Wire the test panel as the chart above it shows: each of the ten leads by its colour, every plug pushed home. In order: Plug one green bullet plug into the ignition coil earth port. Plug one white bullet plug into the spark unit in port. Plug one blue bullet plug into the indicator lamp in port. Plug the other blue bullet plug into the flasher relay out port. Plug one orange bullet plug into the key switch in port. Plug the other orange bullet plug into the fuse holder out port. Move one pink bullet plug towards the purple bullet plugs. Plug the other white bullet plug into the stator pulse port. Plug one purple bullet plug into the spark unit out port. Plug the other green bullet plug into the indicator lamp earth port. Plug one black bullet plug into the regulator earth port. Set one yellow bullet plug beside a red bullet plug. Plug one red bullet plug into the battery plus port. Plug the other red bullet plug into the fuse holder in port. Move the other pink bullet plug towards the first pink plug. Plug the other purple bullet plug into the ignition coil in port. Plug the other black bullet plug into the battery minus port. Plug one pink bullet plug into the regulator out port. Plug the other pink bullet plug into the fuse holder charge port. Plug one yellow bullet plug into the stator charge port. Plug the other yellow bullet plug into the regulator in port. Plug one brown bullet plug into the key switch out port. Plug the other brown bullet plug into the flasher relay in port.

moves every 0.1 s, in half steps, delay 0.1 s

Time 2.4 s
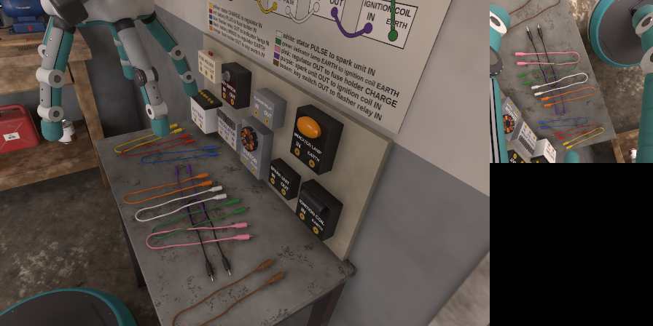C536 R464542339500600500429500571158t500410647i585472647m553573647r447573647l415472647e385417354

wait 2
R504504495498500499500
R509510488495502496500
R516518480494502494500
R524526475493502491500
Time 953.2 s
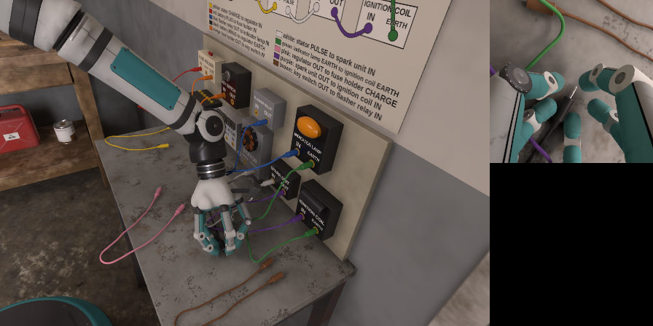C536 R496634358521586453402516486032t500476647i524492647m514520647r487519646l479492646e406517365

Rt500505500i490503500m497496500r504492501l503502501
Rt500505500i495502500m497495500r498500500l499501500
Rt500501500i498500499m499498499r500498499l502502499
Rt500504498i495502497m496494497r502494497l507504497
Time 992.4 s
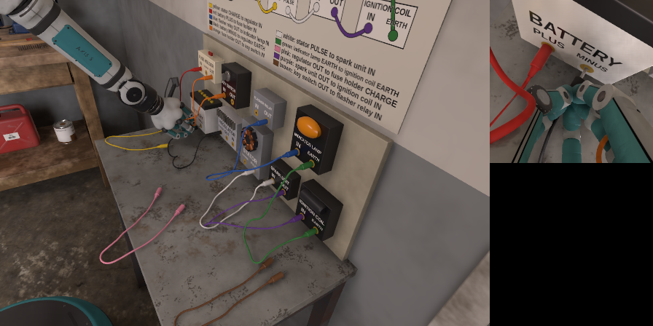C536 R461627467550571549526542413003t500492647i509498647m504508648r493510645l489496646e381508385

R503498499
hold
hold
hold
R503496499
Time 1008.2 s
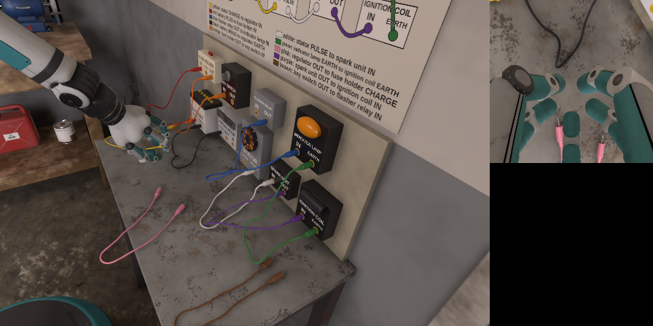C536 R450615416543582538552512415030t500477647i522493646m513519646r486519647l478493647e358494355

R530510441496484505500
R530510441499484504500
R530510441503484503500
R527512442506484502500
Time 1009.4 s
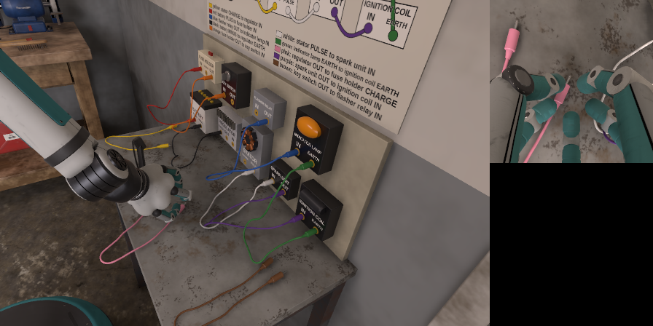C536 R465625382528574561576521439030t500477647i522493646m513519646r486519647l478493647e381500348

R499500496501500498500
hold
hold
hold
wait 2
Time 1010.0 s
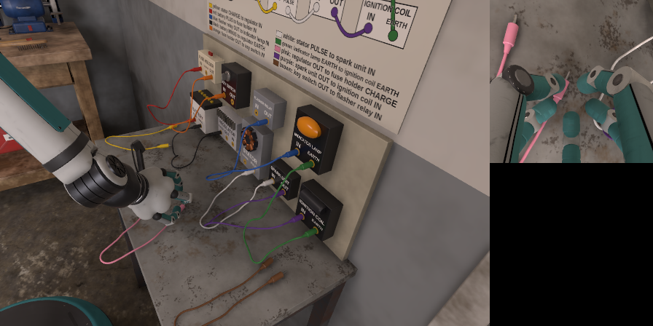C536 R465625381529573562577521439030t500477647i522493646m513519646r486519647l478493647e382500347

R497500501
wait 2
R500498500
hold
R499500502499498502500t500501500r501499500l501500500
R499506502t500504498i495502498m497496498r504495497l506502497
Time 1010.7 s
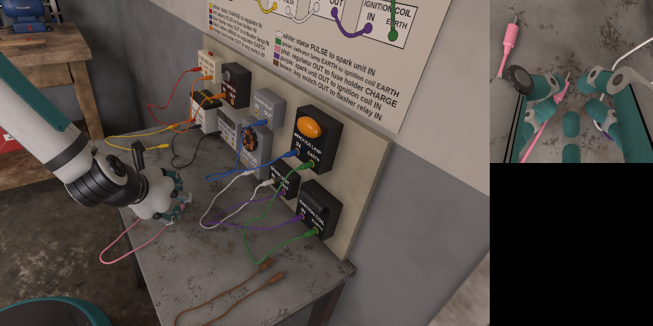C536 R465625382529573562577521439030t500477647i522493646m513519646r486519647l478493647e382500347

R501508503500498500500t500502500i499501500m500499500r501498500l502501500
R501510503t500502499i498501499m499498499r502498499l503501499
R501510503t500504499i495502498m497495498r503495498l505502498
R501510503500498500500t500499501i502499501m501502501r499501501l499500501
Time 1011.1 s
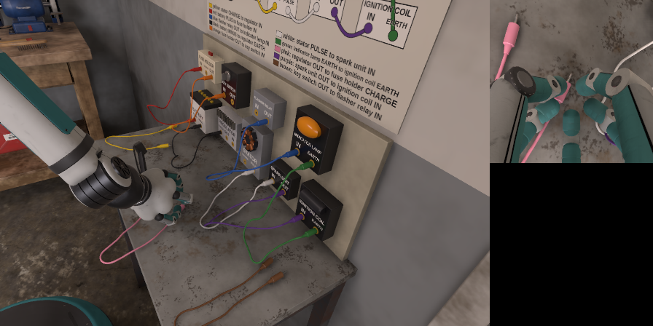C536 R466627383528574562577521440025t500479646i520494646m512517646r488516646l481494646e385501347

R501508504t500501499i498500499m499499499r501498499l502501499
R501508503500498500500t500498501i503499502m502502502r498503502l497499502
R500510500
R500510500
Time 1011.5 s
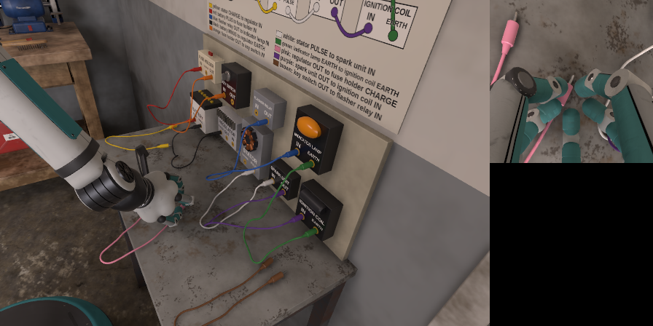C536 R466629383527574562578521441022t500481645i518494645m511516645r489515645l483495645e387503347

R499508502
R499508502
R499508502
R500508500
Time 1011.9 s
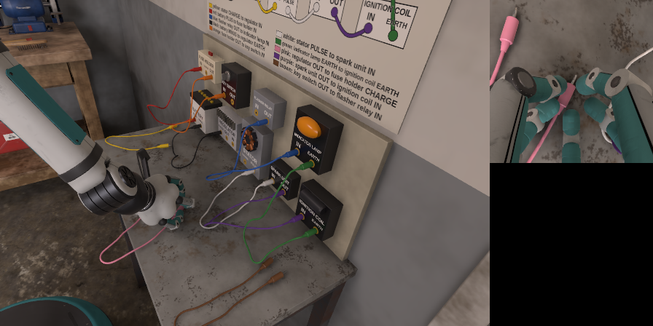C536 R466632384527574562578521441026t500479646i520494647m513517647r488517647l481494647e389504347

R498506499
R498506499
R498506499
R500508500
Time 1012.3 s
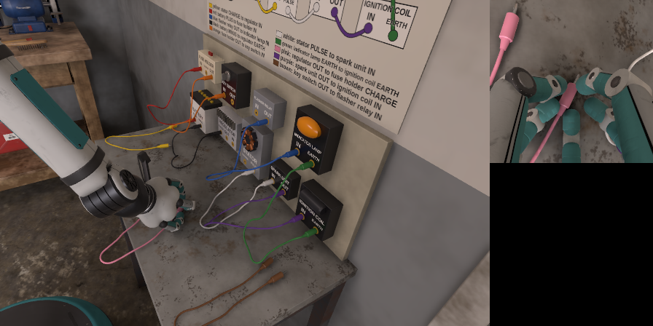C536 R466633384527574562578521441025t500479646i520494647m513517647r489516646l481494646e390504347

R500508500r498501501l498500501
R500508500l496500501
R500508500r495503502l495501502
R500508500l493501502
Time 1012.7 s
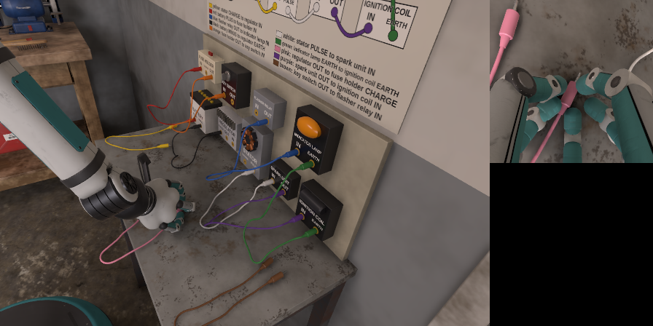C536 R466634383527574562578521441023t500479647i520494647m513517647r491515645l484492645e391505347

Rr493505503l492502503
Rr492505503l491502503
Rr491506504l490503504
Rr490506504l489503504
Rt500502500i498500500m499499500r494503503l493502503
R499510502t500505500i495501500m497496500r498499502l499503502
R499512502t500505500i495502500r501496502l503504502
Rt500505500i495502500m497496500r499499502l500503502
